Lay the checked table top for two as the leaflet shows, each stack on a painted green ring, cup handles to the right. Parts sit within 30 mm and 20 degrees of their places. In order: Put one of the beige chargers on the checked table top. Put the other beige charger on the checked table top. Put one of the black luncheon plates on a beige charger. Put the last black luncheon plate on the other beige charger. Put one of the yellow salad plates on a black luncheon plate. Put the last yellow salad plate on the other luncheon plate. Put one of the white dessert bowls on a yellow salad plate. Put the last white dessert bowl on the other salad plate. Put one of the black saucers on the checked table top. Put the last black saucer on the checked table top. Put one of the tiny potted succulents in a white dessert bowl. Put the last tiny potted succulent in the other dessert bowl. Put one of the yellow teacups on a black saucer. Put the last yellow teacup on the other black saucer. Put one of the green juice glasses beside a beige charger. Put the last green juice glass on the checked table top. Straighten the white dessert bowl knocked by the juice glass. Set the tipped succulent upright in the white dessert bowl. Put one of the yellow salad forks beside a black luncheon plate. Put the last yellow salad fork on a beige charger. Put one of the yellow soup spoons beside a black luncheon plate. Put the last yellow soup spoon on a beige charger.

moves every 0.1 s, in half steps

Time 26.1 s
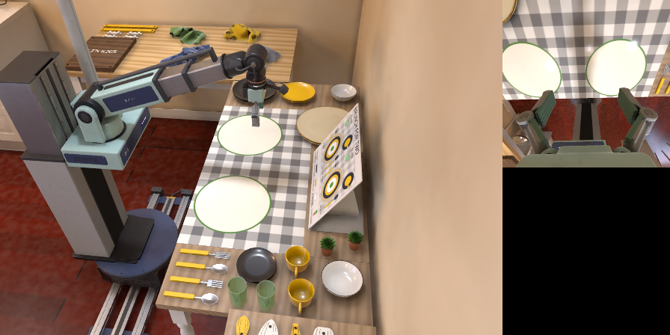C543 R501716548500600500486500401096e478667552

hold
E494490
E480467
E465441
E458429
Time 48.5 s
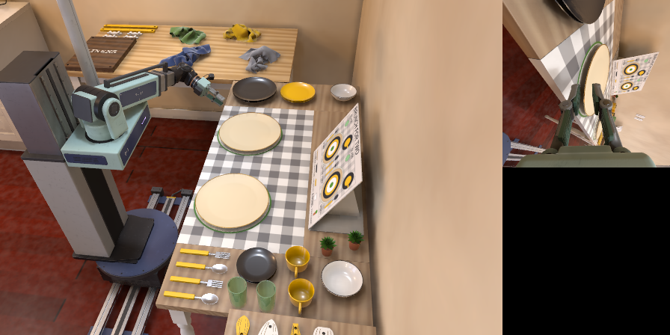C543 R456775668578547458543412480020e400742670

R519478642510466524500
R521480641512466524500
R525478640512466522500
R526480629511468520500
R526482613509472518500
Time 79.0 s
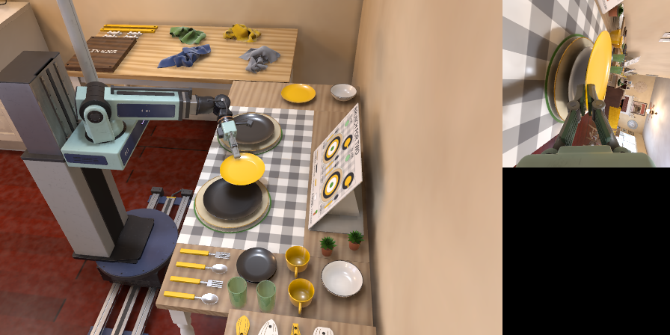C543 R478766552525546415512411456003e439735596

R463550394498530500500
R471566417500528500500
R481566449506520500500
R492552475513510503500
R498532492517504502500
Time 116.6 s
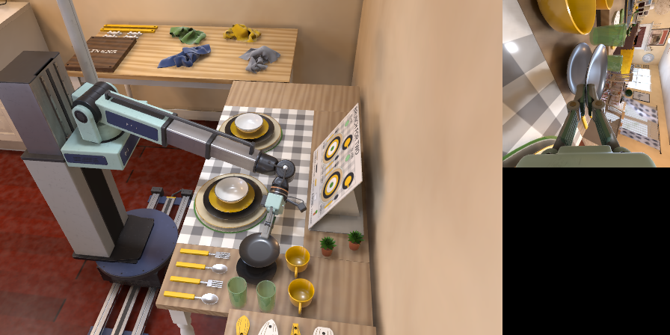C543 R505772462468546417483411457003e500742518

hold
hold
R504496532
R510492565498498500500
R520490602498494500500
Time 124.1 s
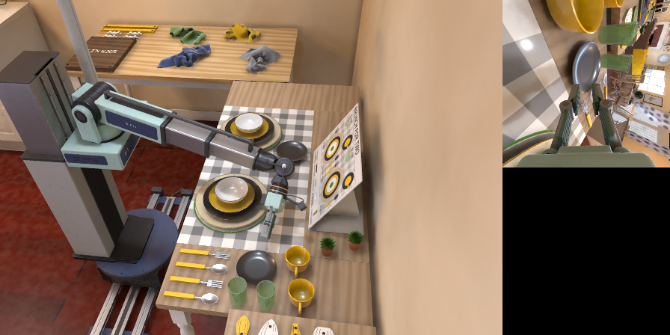C543 R505773463469556423480417448020e500737516

hold
hold
R498532490
R494560483
R491570471
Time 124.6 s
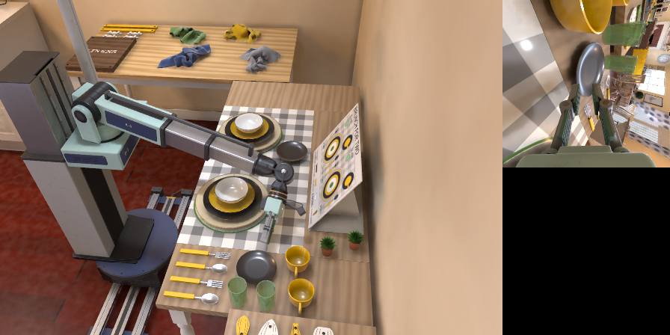C543 R504779460469556423479417448020e499741514

R488558468
R488536470
R490520476
R492508484
R495504487
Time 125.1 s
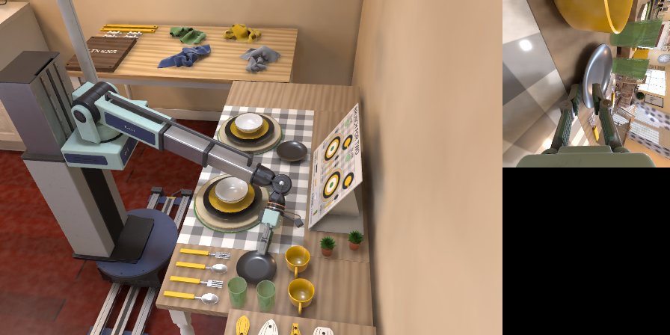C543 R502785455469556423479417448020e498748509

hold
R499502494
hold
R500500498500500500480
hold
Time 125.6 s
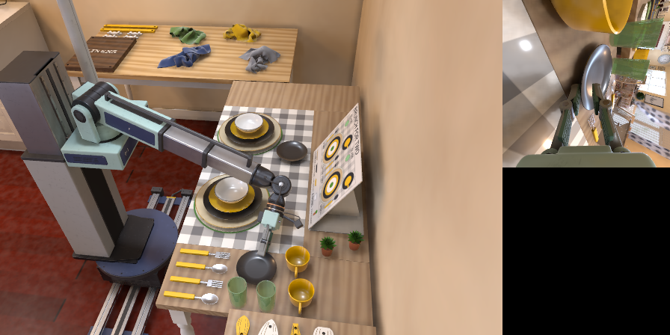C543 R502785454469556423479417448020e497748508

hold
hold
hold
hold
R500502500
R501490504498500500500
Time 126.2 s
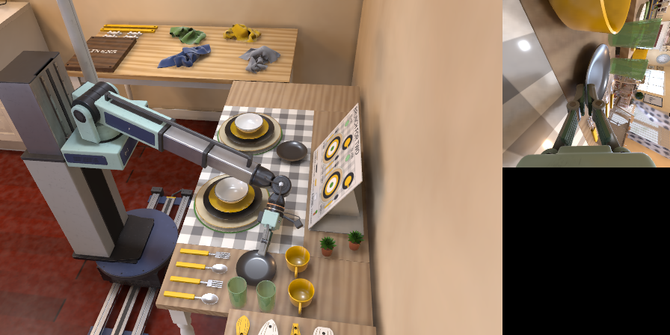C543 R502785454469555423480417449003e497748508

R504476507492500502500
R505456511485500506500
R505446513479500507500
R502456510483500506500
hold
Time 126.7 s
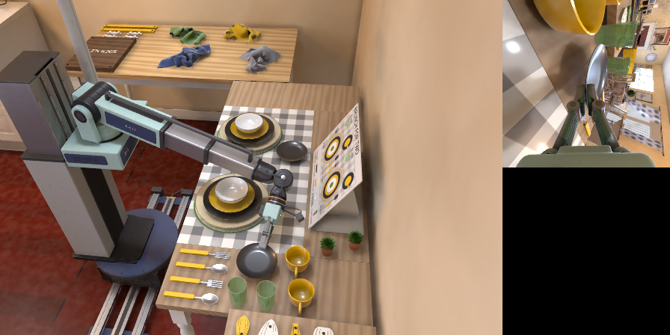C543 R503777456467547418482412456003e499746512

hold
hold
hold
R502492531
R506486565
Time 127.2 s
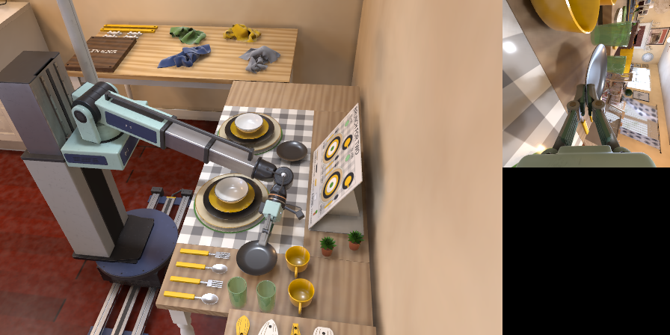C543 R503776458467546417483411458003e499745514

R522478596
R539476608
R559482611
R572490608
R581506601
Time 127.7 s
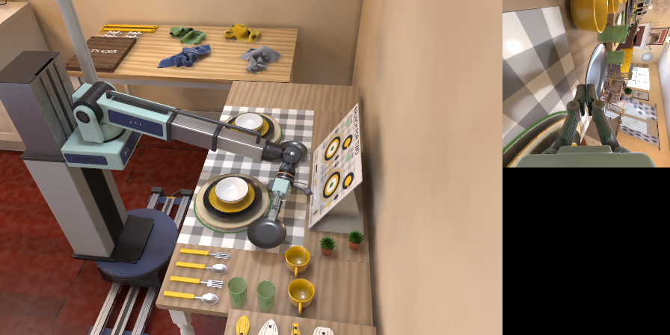C543 R513772481467546417483411458003e506742533

R583526591
R567550568
R546566544
R524562523504500499500
R511550510506500499500
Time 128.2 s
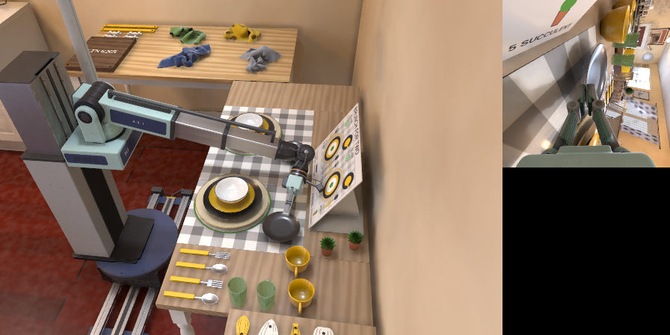C543 R524783493467546418483411457003e519751544

R503530503507500496500
R500518500507500496514
R500508498506500499508
R500502498
hold
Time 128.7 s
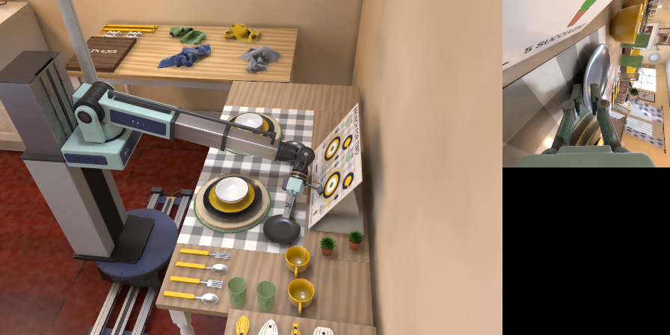C543 R525786493468550420482413453014e519752543

R500498500
hold
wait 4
R506492515
R514482532502500500540
R527464549513496495540
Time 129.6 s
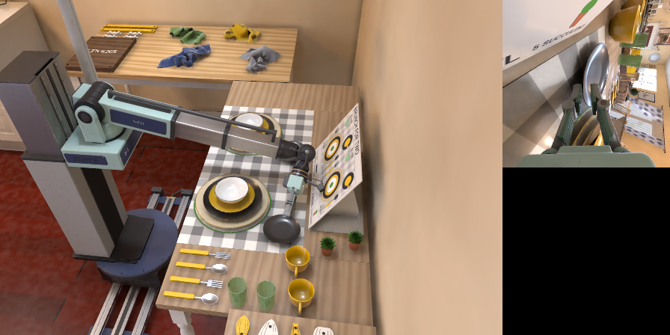C543 R526784496468551420482414453014e520751545

R534444551527494491540
R536420530536492489540
R534404496543492489540
R526404454545490489500
R513412422544490487500
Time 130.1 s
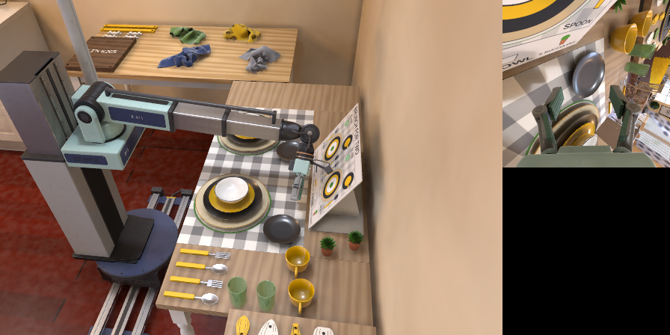C543 R533766497477573436479432430074e522726541

R501432397544490487500
R493454382544492487500
R497474373544492487500
R507490370544492487500
R526504374544490487500
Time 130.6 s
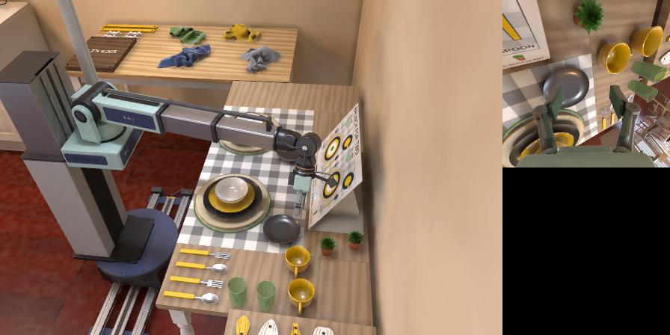C543 R533759472488592462479461411074e517708507

R545518384544490487500
R572528408544492487500
R593532433542492487500
R601532460540492488500
R596528478534492489500
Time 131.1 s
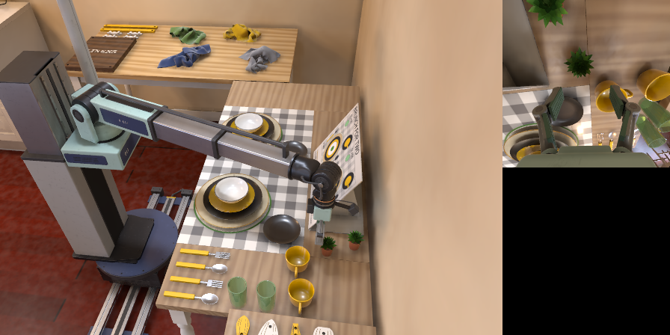C543 R550765456498600492483492402074e528708474

R565520490523494492500
R534510498
hold
R502500501502500500500
R500500500
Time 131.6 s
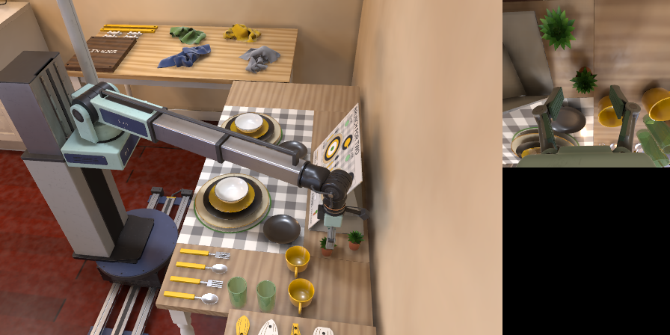C543 R556766455500600500485500401074e535710468

hold
R499512502
R498538507
R496560509
R497570505
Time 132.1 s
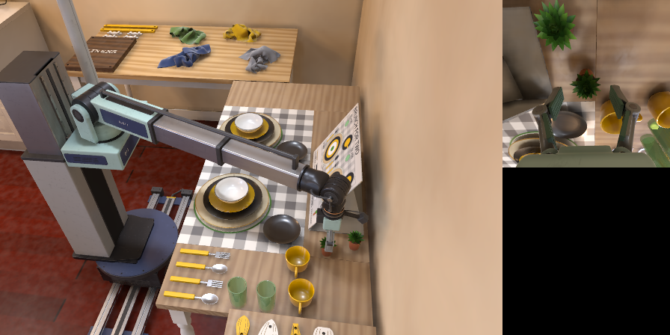C543 R556773456500600500485500401074e534714468

R499564502
R500550500
R500534500
hold
hold
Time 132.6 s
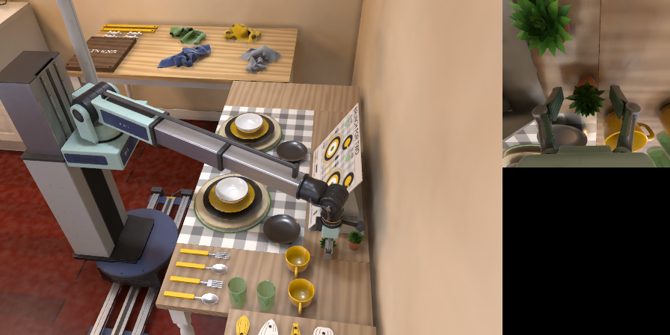C543 R556782456500600500485500401074e534724468

hold
R500500500500500500460
R500500500500500500460
R500500500500500500460
R500500500500500500460
R500500500500500500490
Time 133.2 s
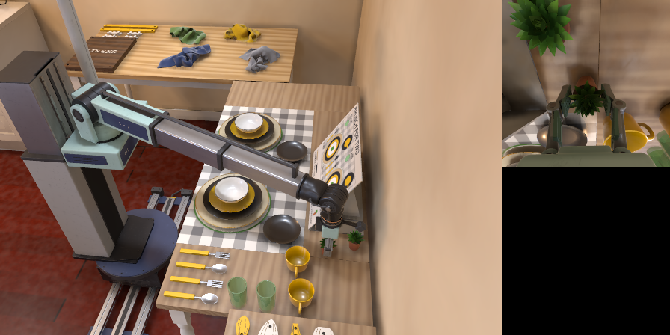C543 R556782456500600500485500401048e534724468

R500500500500500500490
R500492500500500500490
R500480500
R500460500
R500444500
R500446500
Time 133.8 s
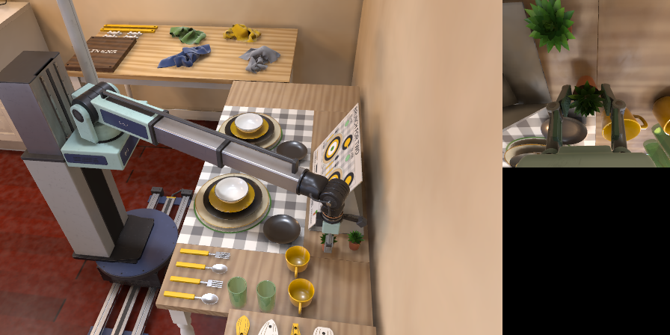C543 R556775456500600500485500401048e534719468

R500464500
hold
hold
hold
R470488512
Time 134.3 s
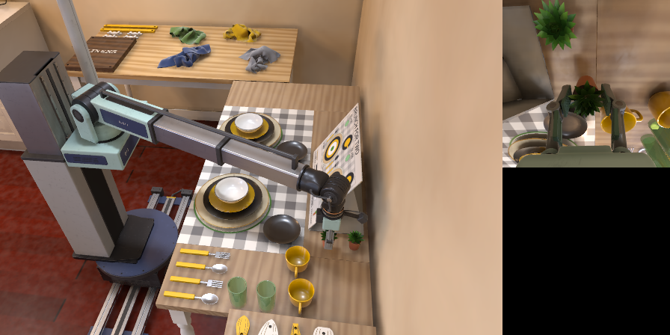C543 R556772456500600500485500401048e534715468

R438476526
R411466547
R401464566
R407468587
R415472604
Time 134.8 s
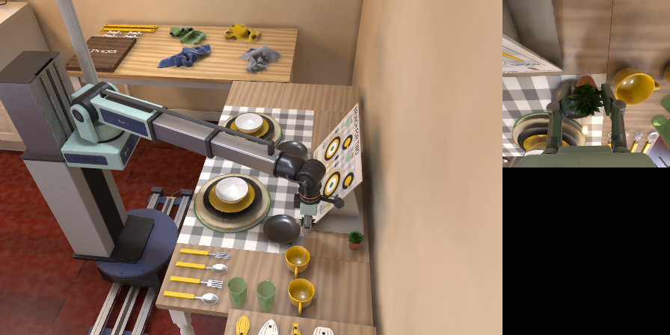C543 R537765468500600500485500401048e517709479

R430478617
R441484624
R450488628
R455488633
R459490634
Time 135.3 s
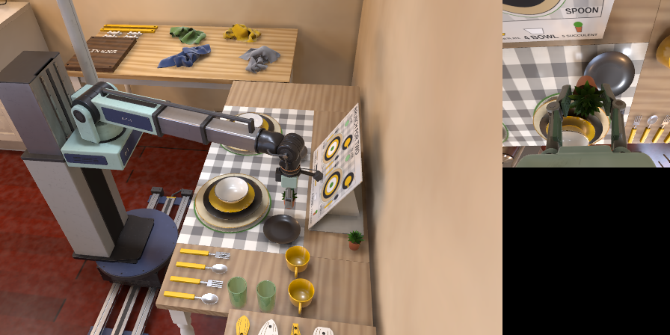C543 R525762495500600500485500401048e503706503

R461490633
R462490635
R462488635
R464488635
R464486635
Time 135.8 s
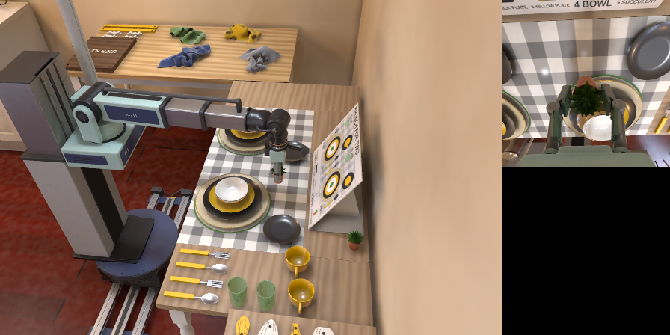C543 R517759524500600500485500401048e494704529

R466486634
R464484635
R463482633
R463480633
R461478633
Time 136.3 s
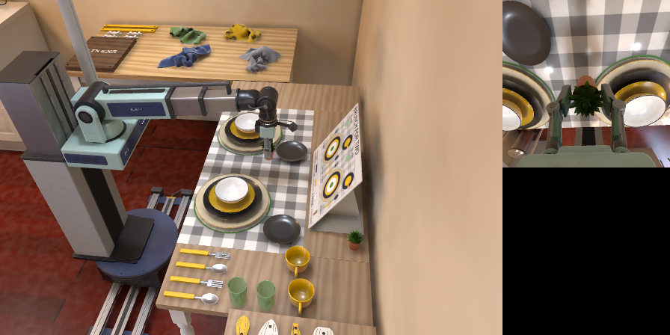C543 R509756553500600500485500401048e485702554

R461478633
R461480633
R461482633
R461486633
R461490633
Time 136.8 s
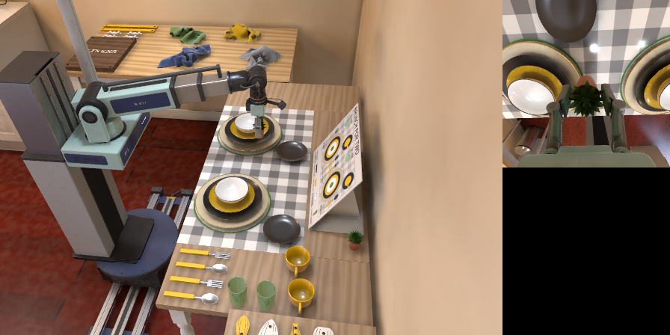C543 R501752581500600500485500401048e477698578

R461498633
R463504633
R465516632
R467528630
R472548616
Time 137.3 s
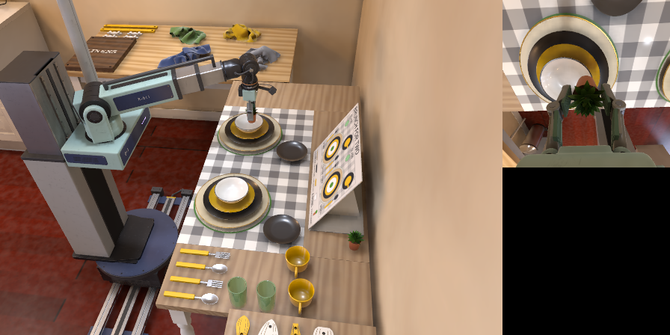C543 R493755610500600500485500401048e469700602

R476566595
R485576562
R491574531
R498558509
R500540502500500500516
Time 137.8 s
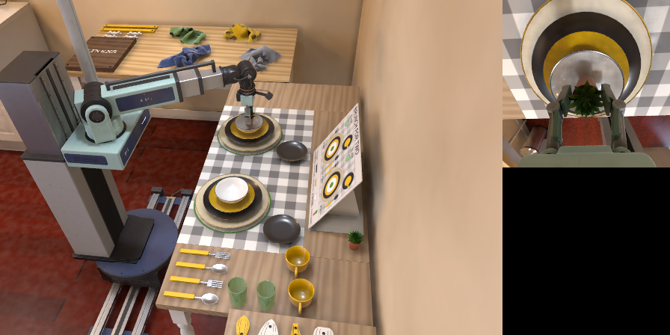C543 R490769620500600500485500401048e466712612

R500524500
hold
hold
hold
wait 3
R500480500
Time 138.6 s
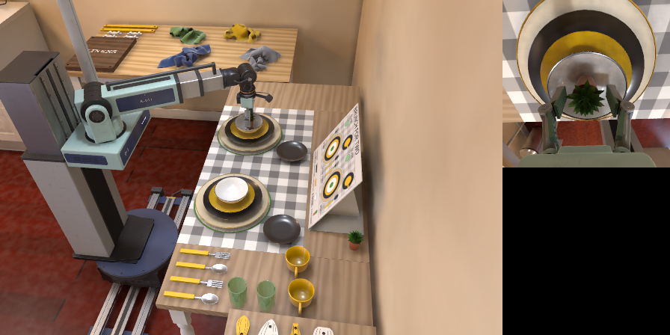C543 R490771620500600500485500401064e466714613

R500458498500500500510
R502430491501498498500
R507414480501494498500
R520418448501488498500
R530430414501482496500
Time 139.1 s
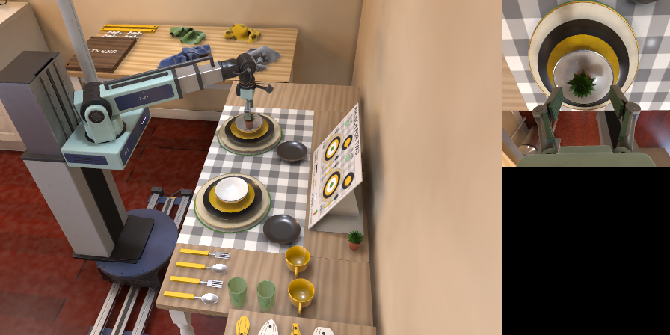C543 R491758616501600501488501401074e467703609

R540452387501480496500
R544470373501478496500
R546484371501476496500
R547492368502476493500
R547498368502474493500
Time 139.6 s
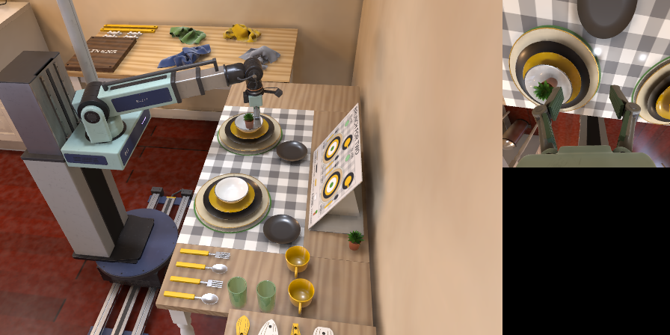C543 R501751591504600503505503400074e474697587

R545502369502474491500
R545506369500472492500
R543510369500472492500
R543512369500470494500
R541514368502470493500
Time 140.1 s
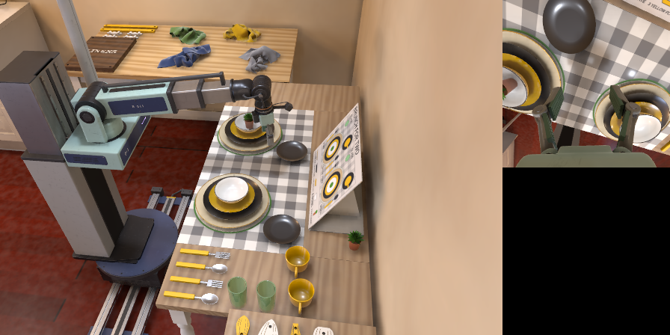C543 R511752563509599506525504403074e481698562

R541514368502470491500
R539514367502470491500
R535514368502468491500
R532516366502468491500
R530516367502470491500
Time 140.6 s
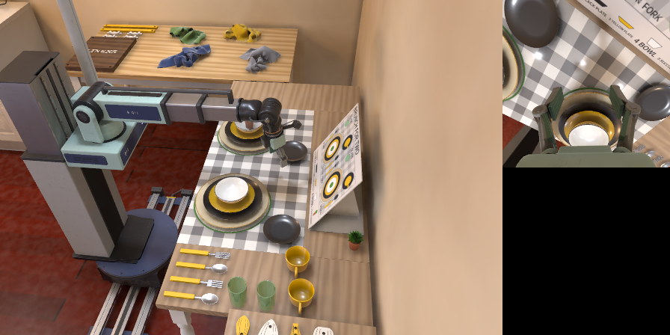C543 R519755535513599511547504412074e488701535

R530514365502470491500
R530512365502472493500
R530512365500474494500
R532512366500476494500
R535512368500476494500
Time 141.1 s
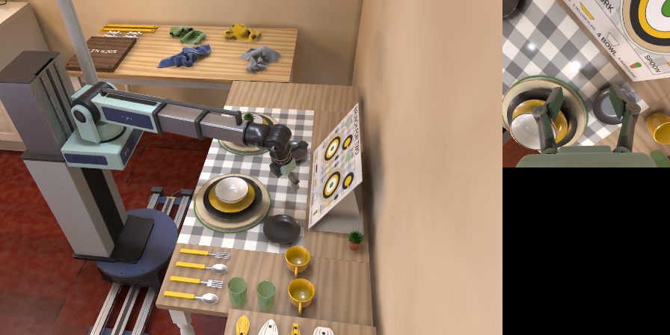C543 R526758506515598516564502424074e495704508

R539512368500478494500
R546512371501480496500
R557510374501484496500
R566508378501488496500
R581508389501490496500
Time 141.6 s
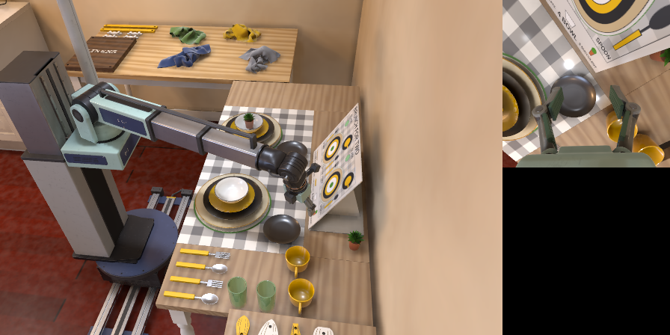C543 R537760479516597519575501434074e506706481

R592508400500492498500
R608510421500494498500
R618512437500496498500
R627516456
R633518471
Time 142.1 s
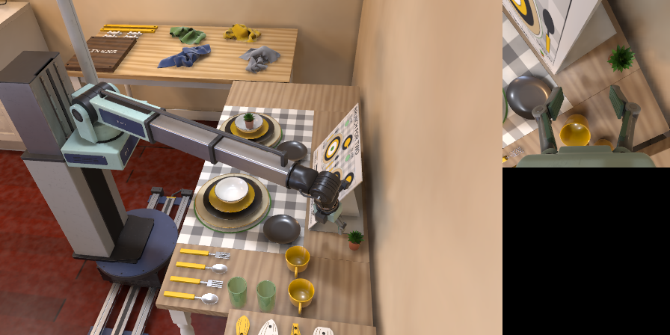C543 R560762462516596521578500437074e529708464

R627518487
R613514496
R574510500
R537504501500500500500
hold
